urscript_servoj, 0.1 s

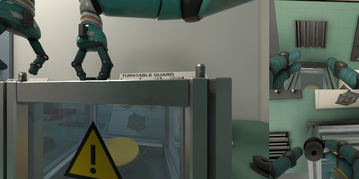R joints 132 39 -81 82 -67 93 9, 484 16 211, 0 0 -100, -44 -90 0, 38, tips 0 -28 146, 12 27 146, -12 27 147. L joints 131 69 -85 94 -65 97 25, 497 194 236, -1 0 -100, 88 -48 -1, 43, tips 0 31 145, 12 -30 146, -12 -30 146. Torso joints 422. Base. Head -17 0. Camera 187 -26 177, 96 -30 0, -30 -96 0
servoj([2.3034, 0.6780, -1.4187, 1.4344, -1.1626, 1.6272, 0.1488]) # right
rq_move(179) # right
set_thumb([0.000, -0.028, 0.146]) # right
set_index([0.012, 0.027, 0.146]) # right
set_middle([-0.012, 0.027, 0.147]) # right
servoj([2.2796, 1.2053, -1.4767, 1.6369, -1.1355, 1.7006, 0.4418]) # left
rq_move(167) # left
set_thumb([0.000, 0.031, 0.145]) # left
set_index([0.012, -0.030, 0.146]) # left
set_middle([-0.012, -0.030, 0.146]) # left
set_torso([0.422])
set_base([0.000, 0.000, 0.0000])
set_head([-0.2998, -0.0002])

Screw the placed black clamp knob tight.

servoj([2.2679, 0.6678, -1.3577, 1.4289, -1.2042, 1.6711, -0.2988]) # right
set_index([0.012, 0.026, 0.146]) # right
set_middle([-0.012, 0.027, 0.146]) # right
servoj([2.2811, 1.2062, -1.4760, 1.6373, -1.1352, 1.7018, 0.4422]) # left
set_index([0.012, -0.029, 0.146]) # left
set_middle([-0.012, -0.029, 0.146]) # left
set_base([0.000, 0.000, -0.0002])
set_head([-0.2970, -0.0003])
